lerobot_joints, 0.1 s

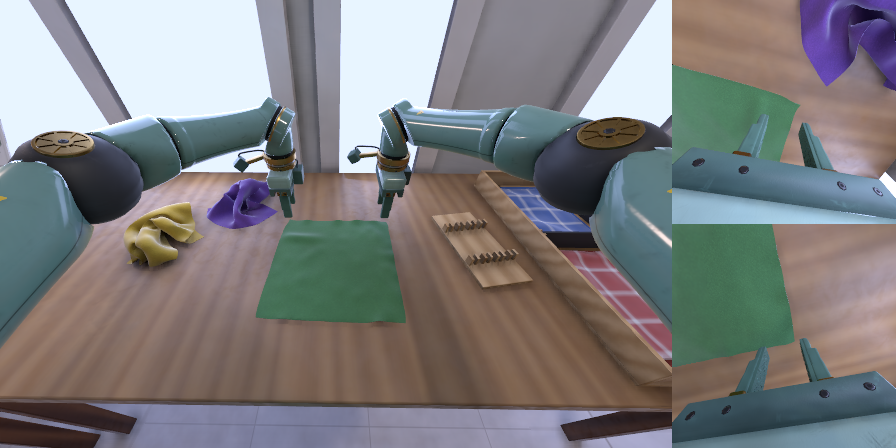R joints 119 8 -120 47 -90 91 -83, 696 -123 72, 5 0 -100, 100 0 5, 44. L joints 115 9 -110 46 -102 96 -84, 696 121 74, 5 0 -100, 100 0 5, 44. Torso joints 175. Base. Head 0 42. Camera 228 0 432, 74 0 -67, 0 -100 0
{"right_j1.pos": 118.8, "right_j2.pos": 7.6, "right_j3.pos": -119.5, "right_j4.pos": 46.8, "right_j5.pos": -90.5, "right_j6.pos": 91.2, "right_j7.pos": -83.2, "right_grip.pos": 40, "left_j1.pos": 115.5, "left_j2.pos": 8.7, "left_j3.pos": -110.0, "left_j4.pos": 46.2, "left_j5.pos": -101.6, "left_j6.pos": 96.5, "left_j7.pos": -84.3, "left_grip.pos": 40, "t1.pos": 174.7, "forward.pos": 0.0, "left.pos": 0.0, "turn_left.pos": 0.0, "pan.pos": 0.0, "tilt.pos": 42.0}

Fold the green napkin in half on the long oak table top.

{"right_j1.pos": 118.4, "right_j2.pos": 7.4, "right_j3.pos": -119.5, "right_j4.pos": 46.3, "right_j5.pos": -90.5, "right_j6.pos": 91.0, "right_j7.pos": -83.4, "right_grip.pos": 40, "left_j1.pos": 115.2, "left_j2.pos": 8.6, "left_j3.pos": -110.0, "left_j4.pos": 46.2, "left_j5.pos": -101.7, "left_j6.pos": 96.2, "left_j7.pos": -84.0, "left_grip.pos": 40, "t1.pos": 174.7, "forward.pos": 0.0, "left.pos": -0.1, "turn_left.pos": 0.0, "pan.pos": 0.1, "tilt.pos": 42.0}
